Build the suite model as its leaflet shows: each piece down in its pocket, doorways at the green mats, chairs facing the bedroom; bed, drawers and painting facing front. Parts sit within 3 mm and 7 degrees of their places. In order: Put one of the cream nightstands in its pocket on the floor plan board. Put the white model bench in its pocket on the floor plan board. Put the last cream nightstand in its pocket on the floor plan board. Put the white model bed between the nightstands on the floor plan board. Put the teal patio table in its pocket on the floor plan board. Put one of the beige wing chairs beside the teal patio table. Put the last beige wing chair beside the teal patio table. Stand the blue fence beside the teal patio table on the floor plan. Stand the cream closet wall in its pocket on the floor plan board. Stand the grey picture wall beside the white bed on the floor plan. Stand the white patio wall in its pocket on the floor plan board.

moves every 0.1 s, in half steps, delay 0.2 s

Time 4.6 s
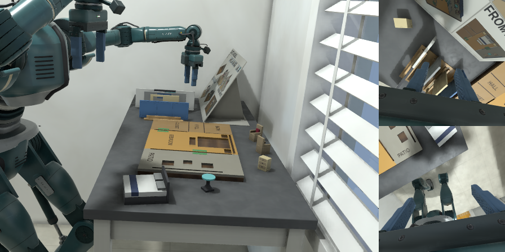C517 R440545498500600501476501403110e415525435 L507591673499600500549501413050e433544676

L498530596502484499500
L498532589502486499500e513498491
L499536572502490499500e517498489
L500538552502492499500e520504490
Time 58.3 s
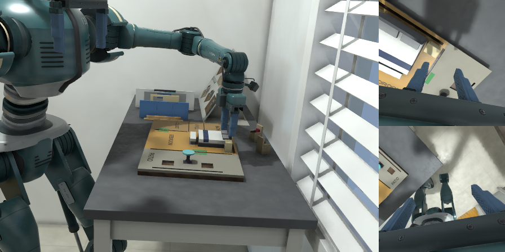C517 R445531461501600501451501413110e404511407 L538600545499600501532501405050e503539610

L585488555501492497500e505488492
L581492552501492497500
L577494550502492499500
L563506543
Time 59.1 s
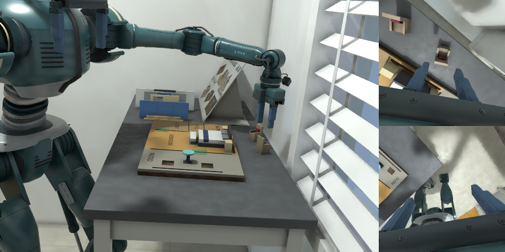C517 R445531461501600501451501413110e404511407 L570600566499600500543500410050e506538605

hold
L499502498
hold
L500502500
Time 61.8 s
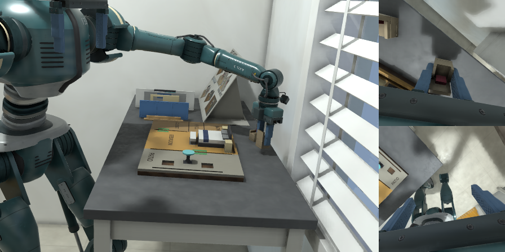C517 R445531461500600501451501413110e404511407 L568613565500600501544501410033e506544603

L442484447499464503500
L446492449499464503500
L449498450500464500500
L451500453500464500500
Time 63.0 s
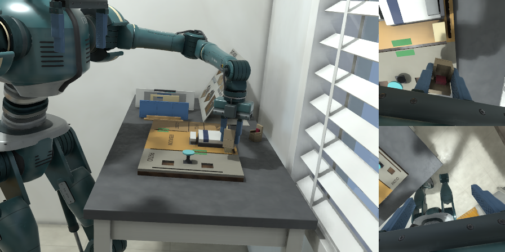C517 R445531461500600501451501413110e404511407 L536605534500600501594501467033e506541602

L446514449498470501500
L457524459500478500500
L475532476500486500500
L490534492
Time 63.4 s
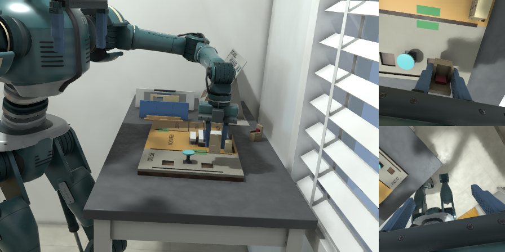C517 R445531461500600501451501413110e404511407 L524606523499600500600501491033e508543596

L497524499
L500508500500500500500
hold
hold
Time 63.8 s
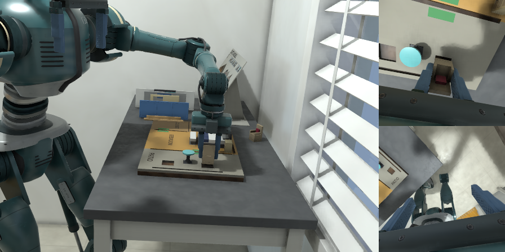C517 R445531461500600501451501413110e404511407 L520613520499600500600501498033e508546593

L501500502
L501504502
L499506503
L498508501
L500508500
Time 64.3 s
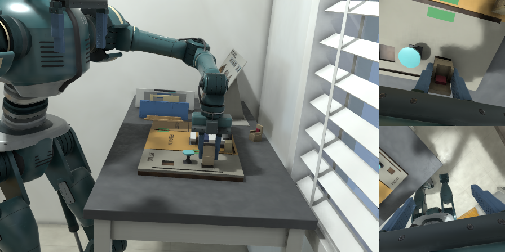C517 R445531461500600501451501413110e404511407 L520613520499600500600501498033e508546593

L500510500
L500510500
L500508500
L500508500
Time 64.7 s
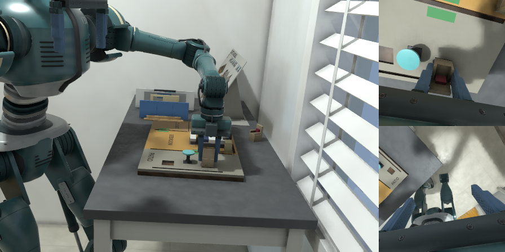C517 R445531461500600501451501413110e404511407 L520615520499600500600501498033e508547593

L500510500
L500510500
hold
hold
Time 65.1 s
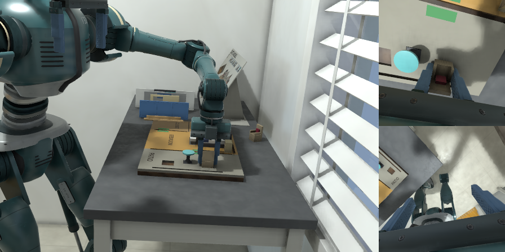C517 R445531461501600501451501413110e404511407 L520617520499600500600501498033e508548593

hold
L500500500
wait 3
L500500500500500500514
L500500500500500500511
hold
hold
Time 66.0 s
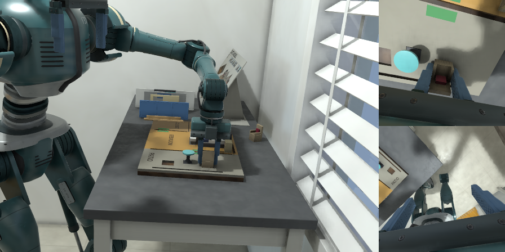C517 R445531461500600501451501413110e404511407 L520617520499600500600501498037e508548593

L500494500
L500478500
L501456502
L501436502
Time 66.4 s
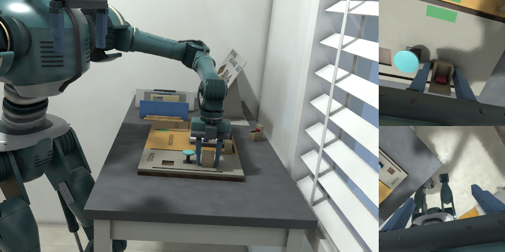C517 R445531461500600501451501413110e404511407 L520616520499600500600501498044e508547593

L505432508500494500506
L518446529500484500500
L532466550501472502500
L543480567501460502500
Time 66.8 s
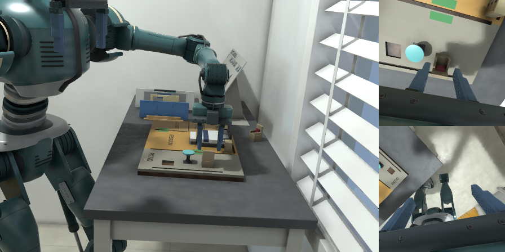C517 R445531461500600501451501413110e404511407 L521604521500600500600500499049e509543594

L550490577500450500500
L553494582500442500500
L552496581500438500500
L550498577500436500500
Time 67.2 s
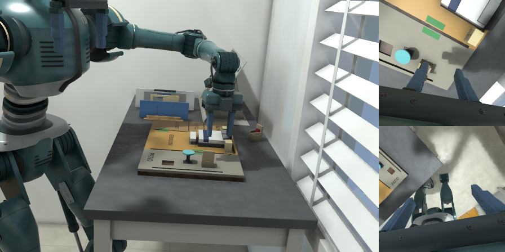C517 R445531461500600501451501413110e404511407 L529599534499600500596501527050e505540605

L549498576500436500500
L546496572502436499500
L546496572502436499500
L544496572500436500500e488488522
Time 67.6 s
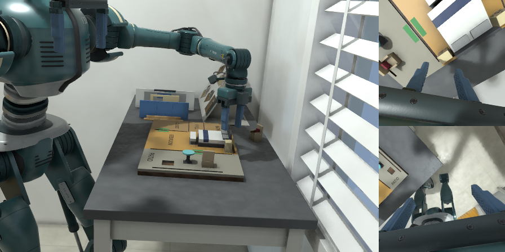C517 R445531461501600501451501413110e404511407 L540598551499600500573501568050e501539615

L544498572500436500500
L548496574500436500500
L550496577500436500500
L551496579502438499500
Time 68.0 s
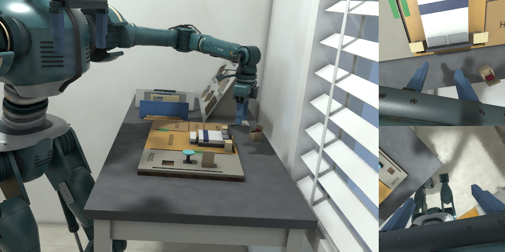C517 R445531461501600501451501413110e404511407 L550597567499600500532500595050e497538620

L551498579502442499500
L549500576500448500500
L544506569500456500500
L537516557502468499500
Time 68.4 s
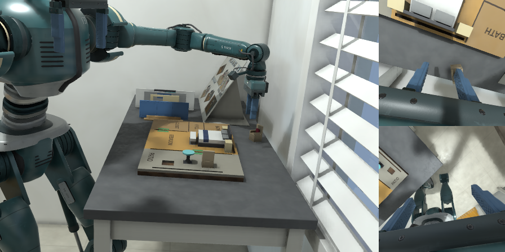C517 R445531461501600501451501413110e404511407 L561597584499600500486500599050e496537622

L526526540502478499500
L513534520502488499500
L504532507500496500500
hold
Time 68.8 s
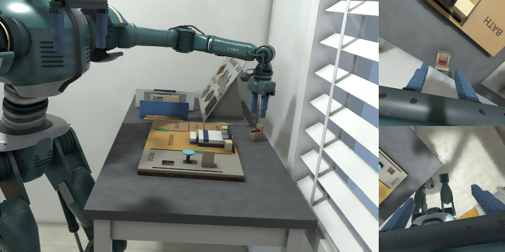C517 R445531461501600501451501413110e404511407 L568600597499600500461500592050e498539620

L500504500
L499500498
hold
L500508500
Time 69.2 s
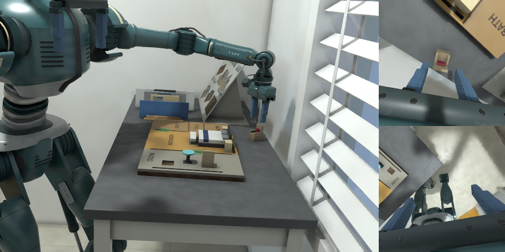C517 R445531461500600501451501413110e404511407 L569604598499600500459500591050e498540619

L500526500500498500500
L499546498
L497556499
L498558501
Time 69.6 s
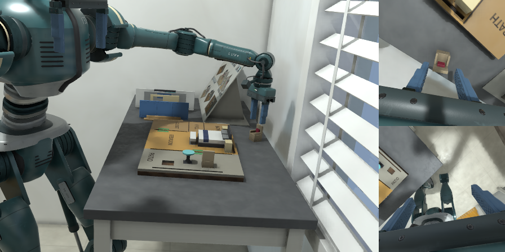C517 R445531461501600501451501413110e404511407 L569606597499600500459500591050e498541619

L500548500
L502534499
L500516500
hold
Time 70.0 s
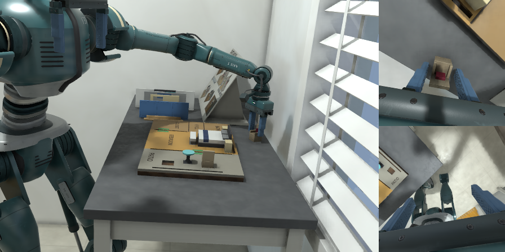C517 R445531461500600501451501413110e404511407 L568618597499600500458499591050e499545617

hold
L500500500502498499473
hold
L500500500500500500500
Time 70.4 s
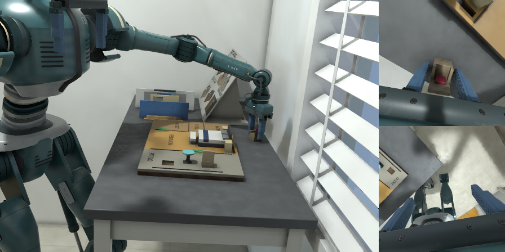C517 R445531461501600501451501413110e404511407 L568620597499600500458500591050e499546616

hold
hold
hold
hold
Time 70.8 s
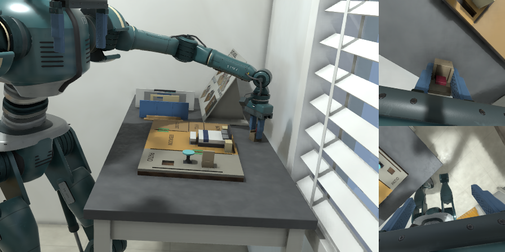C517 R445531461500600501451501413110e404511407 L568620597499600501458499591033e499546616

hold
L499480498
L496458498
L490436492500510500500
L481424481500520500500
L462426463500532500500
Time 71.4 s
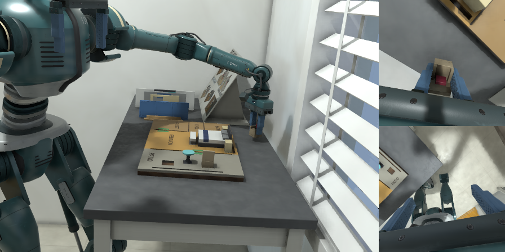C517 R445531461500600501451501413110e404511407 L568614597499600501458499591033e498544618

L444438446501540502500
L432462434499546503500e485478524
L426482426499550503500e488486515
L423494424498554501500
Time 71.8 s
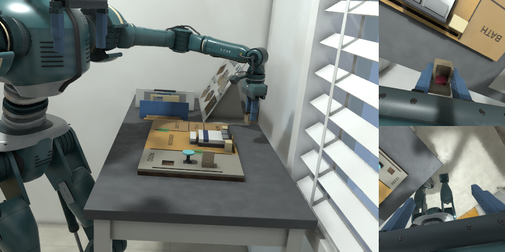C517 R445531461500600501451501413110e404511407 L559600588500600501483499599033e494539624

L421500422498558501500
L423502424499560503500
L421500422501562502500
L423500424500564500500
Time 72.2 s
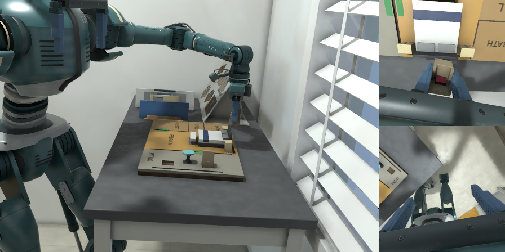C517 R445531461500600501451501413110e404510406 L542598571500600501524499597033e492537627

L423502424498564501500
L421502422499562503500
L423500424501562502500e527502464
L423500424500562500500e530500454
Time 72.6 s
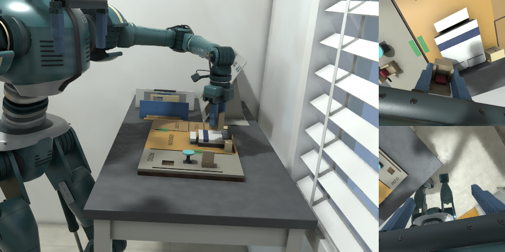C517 R445531461500600501451501413110e404510406 L526598555500600501566500575033e495538624

L424500423498558501500
L424502423499554503500
L424506425500550500500
L427516431500544500500
